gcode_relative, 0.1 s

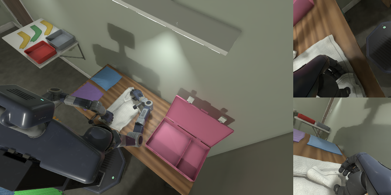R 591 -164 32, 20 50 -84, 65 58 50, 30, tips 15 24 124, 21 70 125, 4 69 125, -12 68 121, -28 70 109. L 315 -30 29, 14 40 -90, 9 90 42, 30, tips 15 -24 125, 20 -69 126, 4 -69 125, -12 -68 122, -28 -70 110. Base. Camera -10 -418 1161, 48 10 -87, 29 -95 6

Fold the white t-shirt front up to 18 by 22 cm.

T1 G91 G1 X0.0 Y0.0 Z0.0 A0.0 B0.0 C0.0 S28.4
T2 G91 G1 X0.0 Y0.0 Z0.0 A0.0 B0.0 C0.0 S27.6
